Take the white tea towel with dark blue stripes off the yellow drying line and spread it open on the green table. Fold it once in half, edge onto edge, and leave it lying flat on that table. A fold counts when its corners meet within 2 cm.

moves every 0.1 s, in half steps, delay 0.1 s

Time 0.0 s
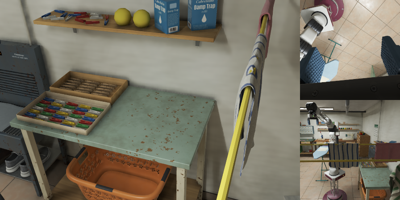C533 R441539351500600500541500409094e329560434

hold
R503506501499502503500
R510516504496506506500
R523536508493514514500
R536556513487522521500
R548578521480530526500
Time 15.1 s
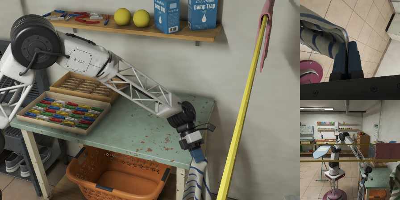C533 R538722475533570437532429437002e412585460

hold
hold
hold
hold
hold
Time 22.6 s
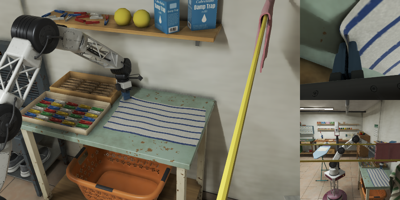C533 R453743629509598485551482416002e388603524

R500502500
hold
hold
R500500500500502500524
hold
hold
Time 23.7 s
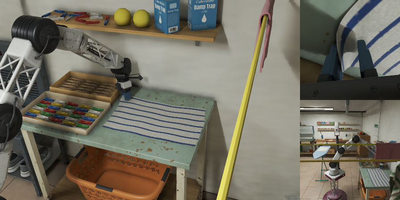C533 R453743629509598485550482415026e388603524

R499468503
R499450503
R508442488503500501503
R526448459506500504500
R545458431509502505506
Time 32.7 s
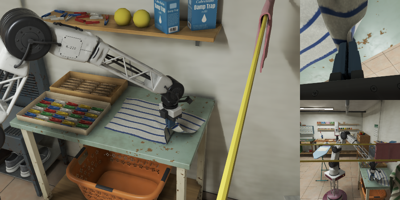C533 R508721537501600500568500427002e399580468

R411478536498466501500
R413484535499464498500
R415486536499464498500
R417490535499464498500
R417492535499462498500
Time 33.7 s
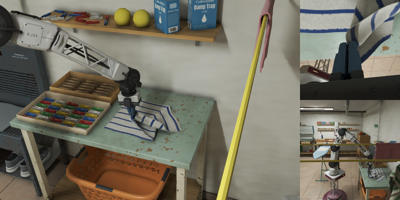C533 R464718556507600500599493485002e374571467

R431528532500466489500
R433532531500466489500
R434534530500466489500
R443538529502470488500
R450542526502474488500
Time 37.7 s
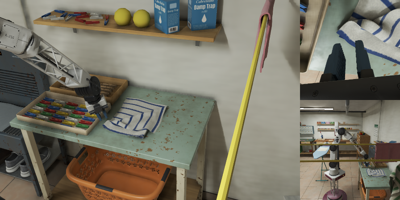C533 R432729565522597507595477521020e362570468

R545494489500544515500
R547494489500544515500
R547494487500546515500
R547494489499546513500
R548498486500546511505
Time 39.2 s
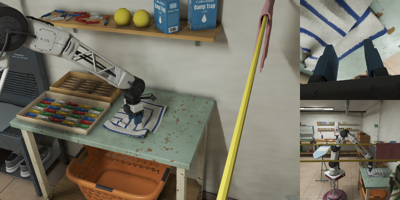C533 R473729554500600500548500412044e386578474

R538504488500530500500
R525502492500518500500
R511502495500510500500
R502502499502504499503
hold
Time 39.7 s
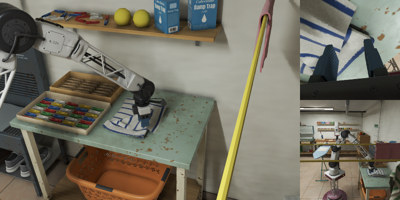C533 R480730552500600500529500404044e390579474

R500500500
hold
R500500500500500500503
hold
hold
R508506503
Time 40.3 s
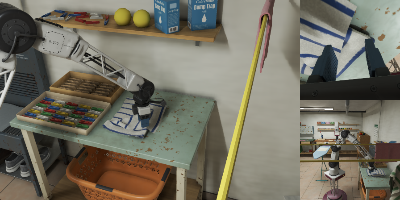C533 R480730552500600500529500404047e390579474

R519514505
R535528507
R547538508500502500503
R548544510
R540546507
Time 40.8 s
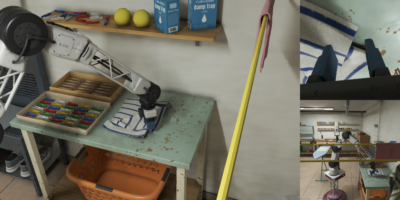C533 R489738554500600500528500404047e399584479

R524542505499502498500
R507536501
R500524500500500500500
R500516500
hold
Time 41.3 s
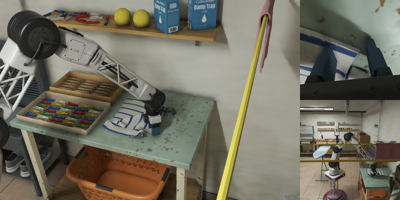C533 R492745554500600500528501404050e404588483

R500510500499500498460
R500510500499500498460
R500510500497500499460
R501510497497500499460
R501510497497500499490
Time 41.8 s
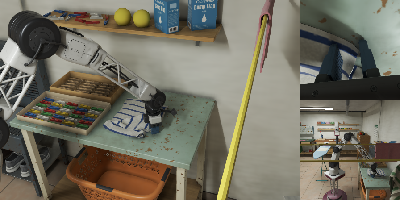C533 R493745555499600501528501404016e404588483

R499510498499500498492
R499510498498500496495
hold
hold
hold
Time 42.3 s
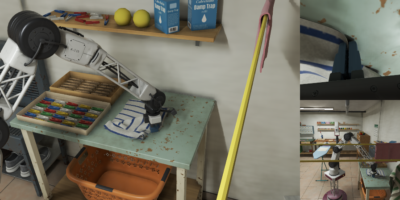C533 R493745554500600500527500404002e404588483

R499510498
R499506498
R499500498
R499496498
R500492500
R500492500
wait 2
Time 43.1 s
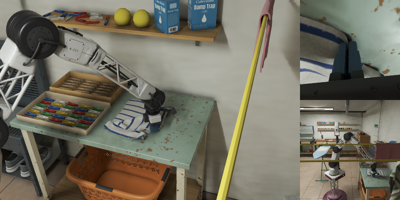C533 R493744554501600500527500404002e403587482

hold
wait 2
R498490505
R495478513502498499500
R492458521506496498500
R488444529510496498500
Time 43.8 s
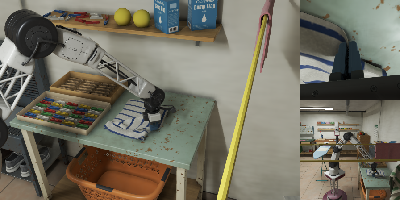C533 R492741556501600501528501404002e400586481

R484434539512496497500
R480434545511494495500
R473438555512492493500
R468440563514490492500
R465444571515488494500
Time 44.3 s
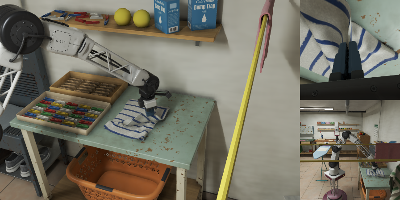C533 R486724568505599512534509406002e390580478

R464446574517488493500
R464448574516488491500
R464454574514488492500
R464474574509488496500
R468494572504490498500
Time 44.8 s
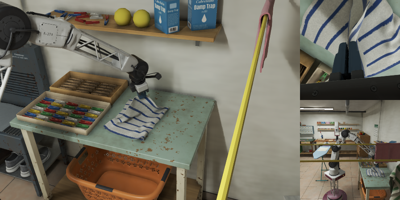C533 R477711587510596525545518412002e382578479

R470518572496490500500
R471536571490490502500
R473544570488490503500
R472546568488490503500
R473546566487492501500
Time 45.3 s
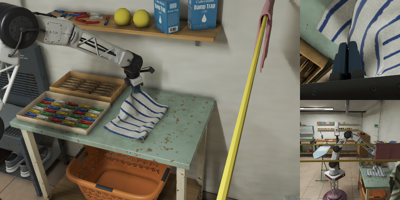C533 R469718606507598520552513416002e386585494

R474548561485492500500
R480548550482492499500
R483550542481492497500
R486550534479494496500
R486550530476494495500
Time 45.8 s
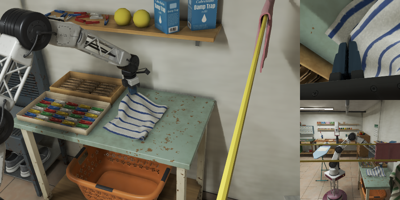C533 R464730620507600505558500419002e389594511

R489550526475494493500
R489546526478494494500
R491536519483496496500e506524545
R497522512490496498500
R498510505495498498500
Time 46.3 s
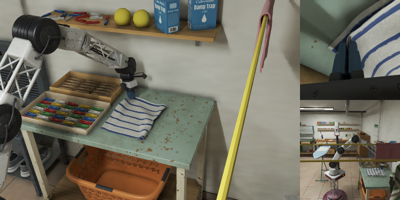C533 R461742626511598486561482423002e391602523

hold
hold
hold
R500500500
R500500500500500500518
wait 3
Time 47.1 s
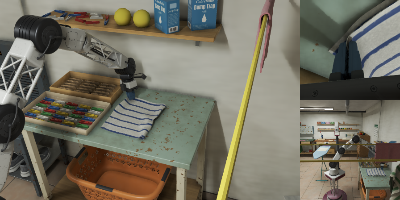C533 R461742627512598485562481424002e391603523

hold
hold
R498500505
R496500510
R490500522
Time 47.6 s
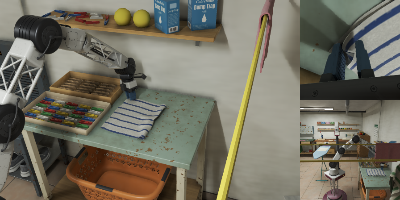C533 R460742627512598485562481424020e391603524

R486500534
R485484532
R493454518
R499436494503498501503
R509440466504494505500
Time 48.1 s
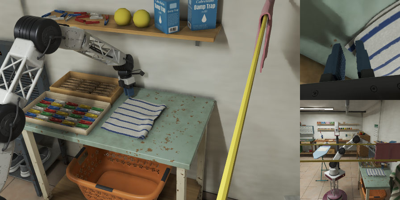C533 R458736633512598485562481424020e388602524

R517454432507490506507
R526472402508486509500
R530480385511482511511
R533486377512482512500
R531488378509482511505
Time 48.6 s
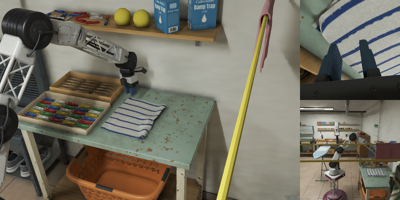C533 R463727611506600494572492431031e388589503

R529494379508482509500
R528502382505480507504
R526512382502478504500
R524518383501476502504
R523518386500476500500
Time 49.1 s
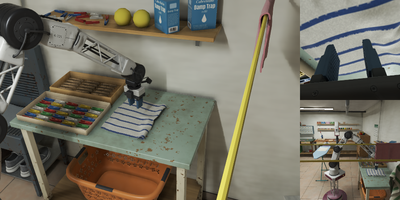C533 R471728579500600500584500445044e388581485

R524518388497478499504
R523518390497478499500
R520516409500482500500
R512510436500488500500
R507506465498492501500
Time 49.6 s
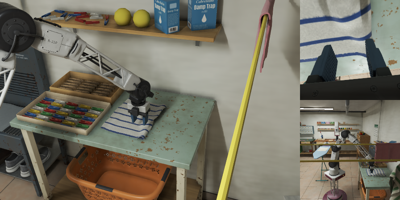C533 R477732552500600501592500462048e388578474

R503502486
hold
R500500500
hold
R500502500500500500503
R504508498
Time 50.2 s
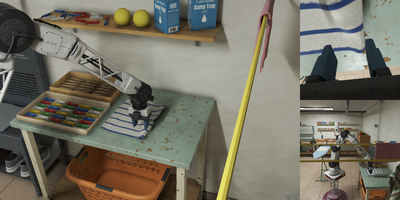C533 R477732549500600500593500464048e389578473

R505516496500500500507
R508526494
R512536493
R508538494
R504534498
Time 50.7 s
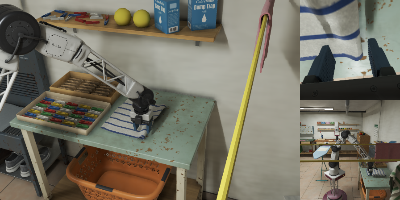C533 R479740548500600500593500464055e393581476

R500524500
R500516500
hold
hold
R500500500500500500460
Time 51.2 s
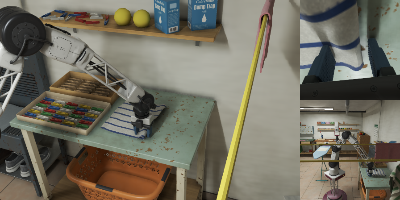C533 R479743548500600500593500464055e395582477

R500500500500500500460
R500500500500500500460
hold
hold
R500500500500500500460
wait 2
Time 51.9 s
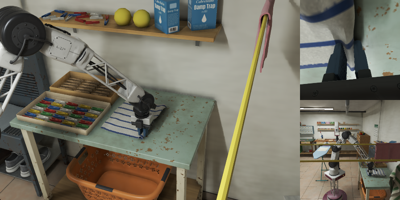C533 R479743548500600500593500464015e395582477

hold
hold
hold
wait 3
R509500496
R518502492
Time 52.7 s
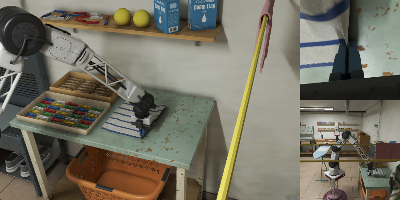C533 R480743547500600500593500464002e395582477

R522502491
R520502491
R513502495
hold
hold
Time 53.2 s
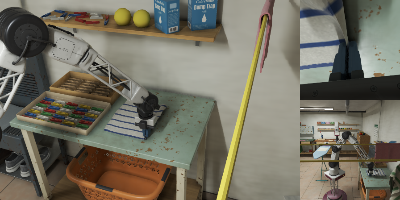C533 R484743546500600500593500464002e397583477

hold
R500502500500500500524
hold
hold
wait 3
R503496501
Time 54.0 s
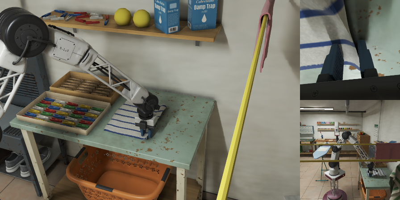C533 R484744546500600500593500464026e397583477

R506492499
R508480499
R509464501
R505448511500502500500
R496440526500506500500
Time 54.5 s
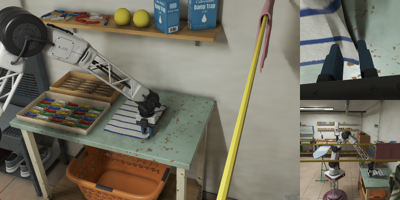C533 R486738546500600500593500464026e395581475

R480446550500514500505
R463464583500524500500
R450478604500534500509
R445484612500538500500
R446486614500536500505
